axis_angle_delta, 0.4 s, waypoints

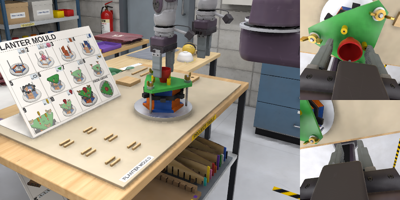R 350 -142 196, 0 0 -100, 0 -100 0, 32. L 432 7 154, 0 0 -100, -1 -100 0, 71. Base. Camera -88 901 467, 50 -78 -38, -84 -54 0

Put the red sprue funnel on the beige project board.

right position: 0.0 0.0 0.0
left position: 0.0 0.0 0.0; rotation: -0.97 -0.24 -0.01 0.1; gripper: 3.3
base: 0.0 0.0 0.0
